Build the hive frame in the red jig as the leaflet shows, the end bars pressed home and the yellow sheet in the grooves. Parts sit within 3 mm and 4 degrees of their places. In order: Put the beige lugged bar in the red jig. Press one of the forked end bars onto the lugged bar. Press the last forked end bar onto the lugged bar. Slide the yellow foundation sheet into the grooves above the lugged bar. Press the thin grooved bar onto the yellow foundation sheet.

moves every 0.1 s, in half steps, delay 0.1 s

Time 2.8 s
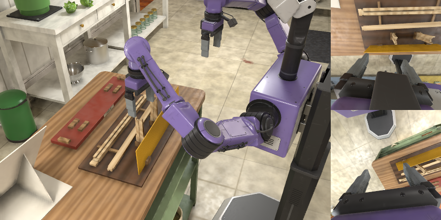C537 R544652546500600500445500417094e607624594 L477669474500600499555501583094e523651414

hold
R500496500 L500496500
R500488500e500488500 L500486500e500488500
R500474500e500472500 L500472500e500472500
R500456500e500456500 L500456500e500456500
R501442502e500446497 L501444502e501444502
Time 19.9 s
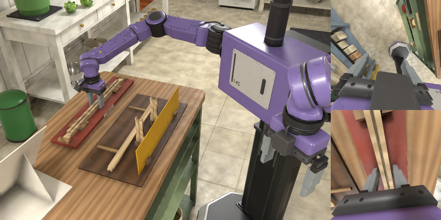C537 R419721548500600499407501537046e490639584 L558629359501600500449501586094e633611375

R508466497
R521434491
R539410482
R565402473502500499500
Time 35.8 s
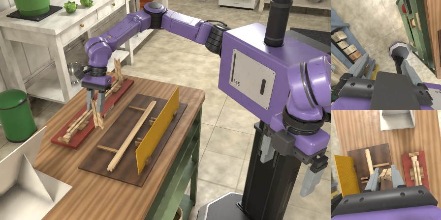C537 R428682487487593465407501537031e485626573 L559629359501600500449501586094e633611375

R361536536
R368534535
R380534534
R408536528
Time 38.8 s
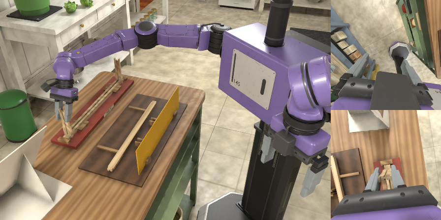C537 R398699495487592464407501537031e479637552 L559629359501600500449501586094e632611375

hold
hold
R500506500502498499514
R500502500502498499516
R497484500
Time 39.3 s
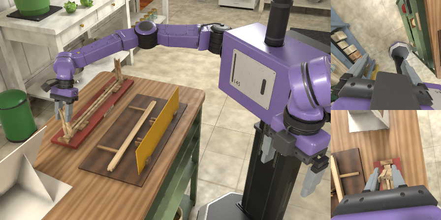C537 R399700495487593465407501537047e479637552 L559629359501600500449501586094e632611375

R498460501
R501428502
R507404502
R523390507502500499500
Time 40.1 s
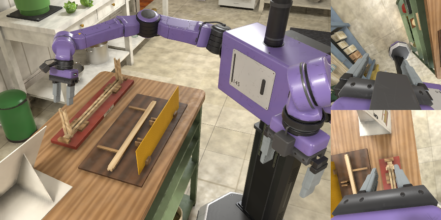C537 R406677498488594467407501536047e483624564 L558629359501600500449501586094e632611375

R636492537514500495483
R642508525511500494500
R645516512512500493500e538518579
R645522502512500493500e532518561
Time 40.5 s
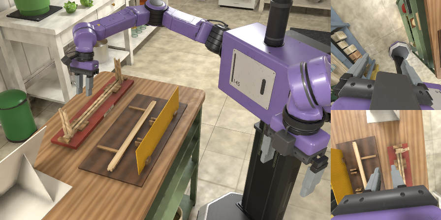C537 R427675504490596474407500537030e490624581 L558629360501600500449501586094e632611375

R646522497514500492500
R644526494517500492500
R643528489518500491500
R640530486518498491500
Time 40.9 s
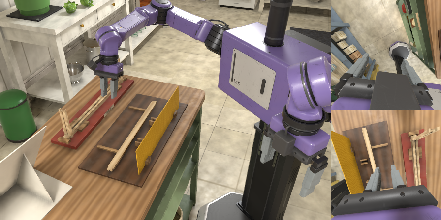C537 R450678503493598481407500537030e494626588 L558629359501600500449501586094e633611375

R639532482518498491500
R638530480518498491500
R636530477517500492500
R630530476517500492500
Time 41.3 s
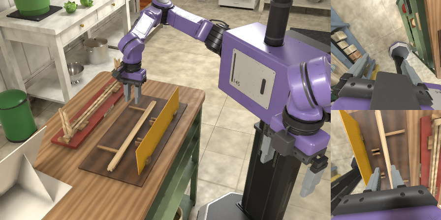C537 R472683500497600491407500536030e493624586 L558629359501600500449501586094e633611375

R621530478515500493500
R593534484
R561538491
R529530495
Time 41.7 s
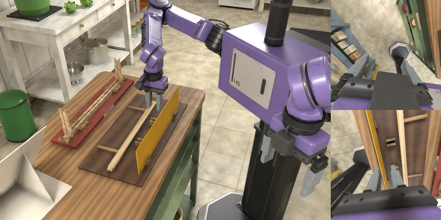C537 R491688497499600499407500537030e490622581 L559629359501600500449501586094e633611375

R512518499500500497500
R503506500
hold
hold
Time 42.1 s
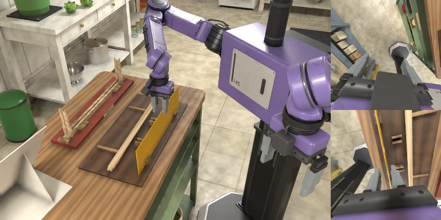C537 R493691497500600500407500537030e490623580 L558629359501600500449501586094e633611374

R500514500
R501528502
R501546504
R499556506
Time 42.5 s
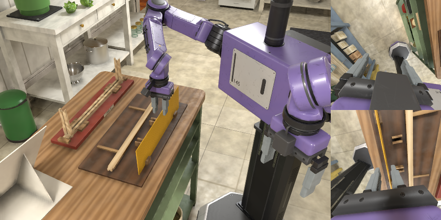C537 R493694497500600500407501537030e489624580 L559629359501600500449501586094e633611375

R498558504
R500552503
R500534503
hold
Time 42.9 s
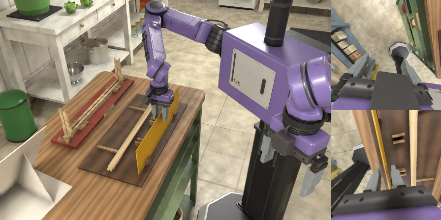C537 R493703497501600500407501536030e488627579 L558629359501600500449501586094e633611375

R500504500
R500500500500500500470
hold
hold
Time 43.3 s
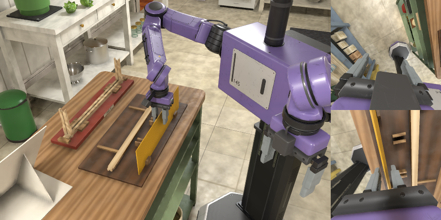C537 R493704497501600500407501536008e488627579 L558629359501600500449501586094e633611375

hold
R502500499
hold
hold
hold
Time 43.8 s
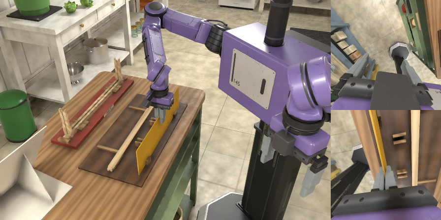C537 R493704497500600500407500536006e488627578 L558629359501600500449501586094e633611375

R500482500
R501462502
R498430501
R495406504
R487384510e521474524
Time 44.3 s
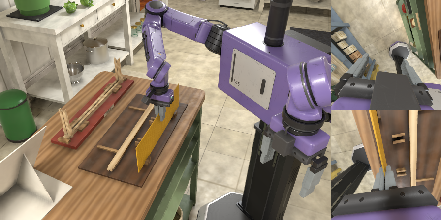C537 R493698497501600500407501536006e490624580 L558629359501600500449501586094e633611374

R479376516501500502500e522476526
R466376528
R453386541
R434406558
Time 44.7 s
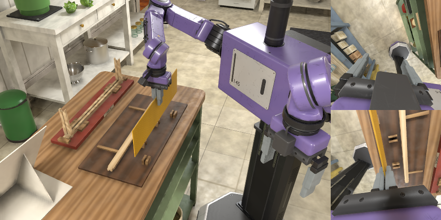C537 R489678500500600500407500536006e494621585 L558629359501600500449501586094e633611375

R419430575
R404458586502500499500
R396478587
R389488585
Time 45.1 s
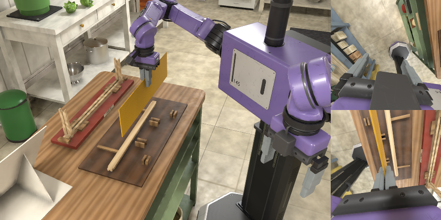C537 R477667512500600500407501536006e499623593 L559629359501600500449501586094e633611375

R385490583
R381490578
R380490577503502500500
R379490575
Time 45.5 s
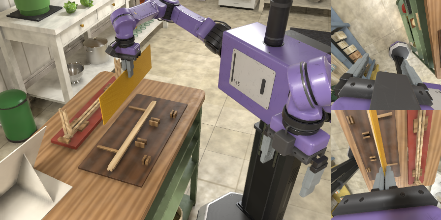C537 R458665525501600500407501536006e501625595 L558629359501600500449501586094e633611375

R380490574
R380486574
R381484575
R386484575504500502500
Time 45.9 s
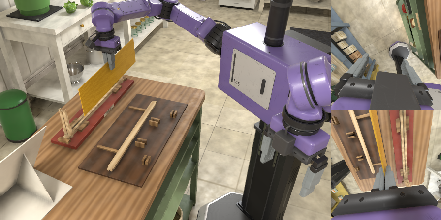C537 R439663536502600500407501537006e498622591 L558629359501600500449501586094e633611375

R393488571
R415496557
R438504540
R466510521
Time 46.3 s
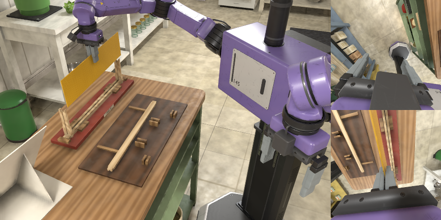C537 R423662547502600501407501537006e494618585 L558629359501600500449501586094e633611375

R486512511
R497512502
R500510500
R500508500
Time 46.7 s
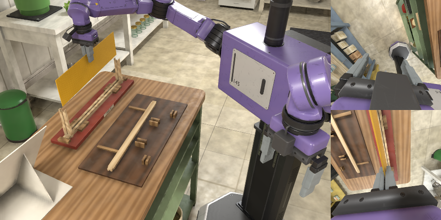C537 R420664549501600502407500537006e494619584 L558629359501600500449501586094e633611375

hold
hold
hold
hold
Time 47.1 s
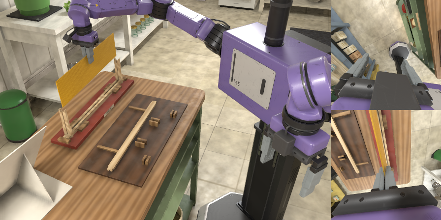C537 R420664549501600502407500537006e494619584 L558629359501600500449501586094e633611375

R500500500
R500506500
R499510498499500498500
R500514497
R502514499
R502514499
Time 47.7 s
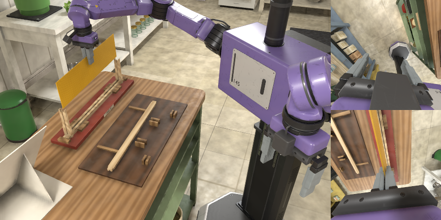C537 R420666549502600502407501537006e493620584 L558629359501600500449501586094e633611375

R500512500
R500510500
R499510498
R499508496
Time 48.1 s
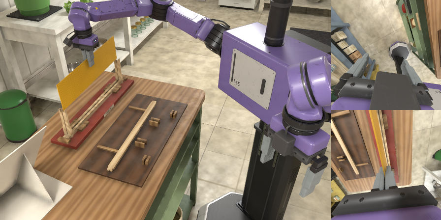C537 R420668548502600502407501537006e493620585 L558629359501600500449501586094e633611375

R499506496
R500506497498500501500
R501506502
R502510503497500502500
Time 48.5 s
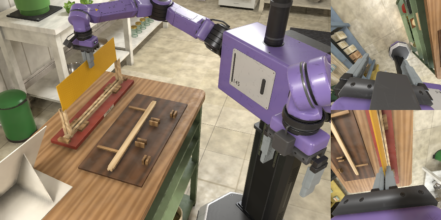C537 R419670548501600501407501537006e493621585 L558629359501600500449501586094e633611375

R502510503
R502512503
R500510503
hold
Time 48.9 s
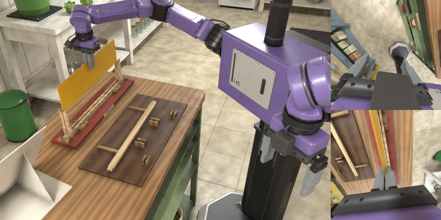C537 R420672548500600500407500537006e494622586 L558629359501600500449501586094e633611375

hold
hold
R501510502
R502522503497502500500
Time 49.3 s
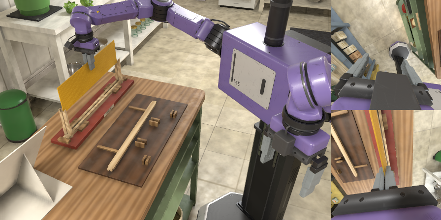C537 R419672549500600500407500537006e494622586 L558629359501600500449501586094e633611375

R502532503
R501536502
R500538500500500500500
R500538500
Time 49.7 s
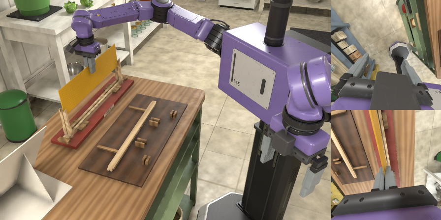C537 R420678549501600499407501537006e494624587 L558629359501600500449501586094e633611375

R502540499
R500538500
R500538500
R500536500
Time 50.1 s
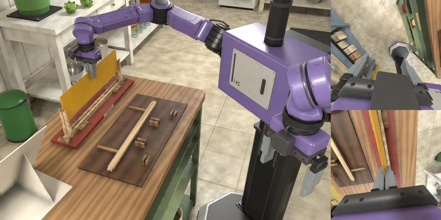C537 R420685549501600499407501537006e494626587 L558629359501600500449501586094e633611375

R500536497
R500534497
R500530497
R502528499
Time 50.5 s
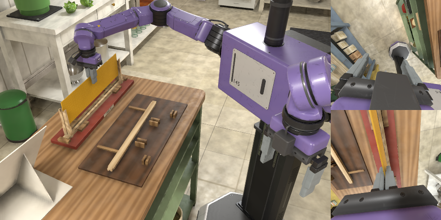C537 R419690549501600499407501537006e493628587 L558629359501600500449501586094e633611375

R501524502
R501522502
R500520500
R502518499
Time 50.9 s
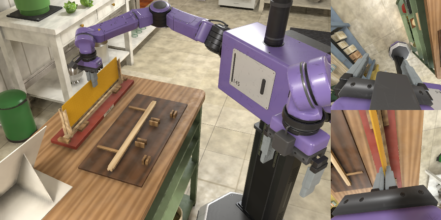C537 R420695549501600499407501537006e493629587 L558629359501600500449501586094e633611375

R502514499
R502512499
R503512500
R503510500
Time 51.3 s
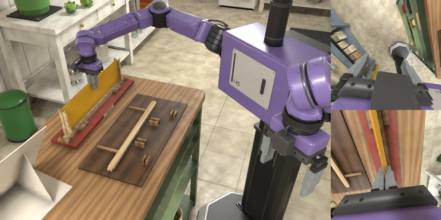C537 R420697549500600499407501537006e493630587 L558629359501600500449501586094e633611375

R501510502
R500508500
hold
hold
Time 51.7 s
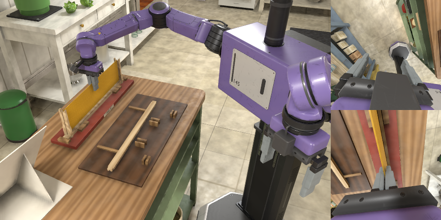C537 R420698549501600500407501537006e493630587 L558629359501600500449501586094e633611375

hold
hold
R500502500500500500514
R500502500500500500512
hold
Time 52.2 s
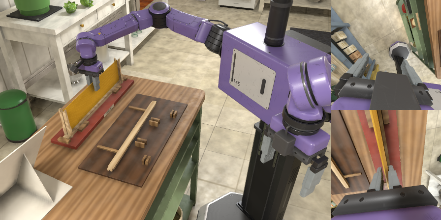C537 R420699549501600500407501537018e493630587 L558629359501600500449501586094e633611375

hold
R500490500500500500507
R500472500
R502444496
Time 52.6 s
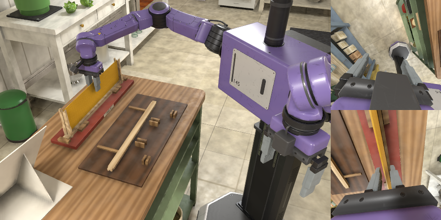C537 R420697549501600500407501537025e493630587 L558629359501600500449501586094e633611375

R506412488
R516396468e506478501
R527396439e502474493
R543422412
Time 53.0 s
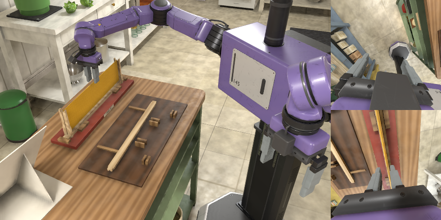C537 R422683545500600499407500537025e493626587 L558629359501600500449501586094e633611375

R559460389
R574494383500498500520
R591518385
R602532397
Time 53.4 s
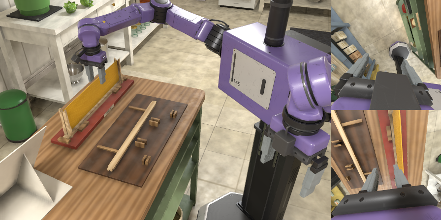C537 R432678527500600500407500536045e493624585 L558629359501600500449501586094e633611375

R609540409497498500500
R614548418
R616554424
R609570432499498498500
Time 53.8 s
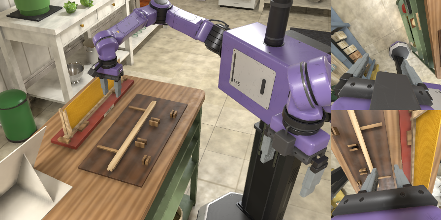C537 R450685513500600500407500536045e492625585 L559629359501600500449501586094e632611375

R595588440
R575608453
R555620466
R535616481
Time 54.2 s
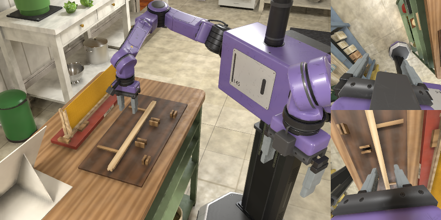C537 R464701504500600500406500535045e490628582 L559629359501600500449501586094e632611375

R520598490
R509568496
R503538500
hold
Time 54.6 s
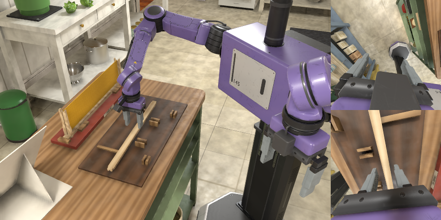C537 R466714502500600500406501535045e488632579 L558629359501600500449501586094e632611375

hold
hold
R502508499
R502518499
R503532498
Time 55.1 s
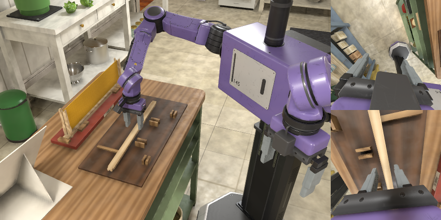C537 R466715503500600499406501535045e487632579 L558629359501600500449501586094e633611375

R502542499
R503542500
R500536500
R501524502
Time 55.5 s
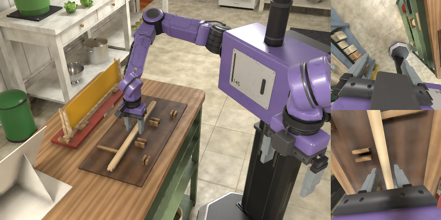C537 R467721502500600499406501535045e486634577 L558629359501600500449501586094e633611375

hold
hold
R500500500500498500465
hold
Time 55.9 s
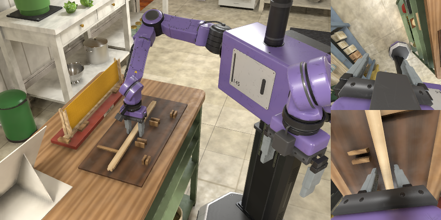C537 R467723502500600499406500535045e486635577 L558629359501600500449501586094e633611375

hold
hold
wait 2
R500482500
R497464502
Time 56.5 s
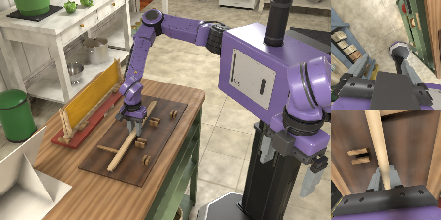C537 R467723502500600499406501534022e486635577 L558629359501600500449501586094e633611375

R490432510e515484526
R480410520500502500500e520482533
R467394535
R455392550
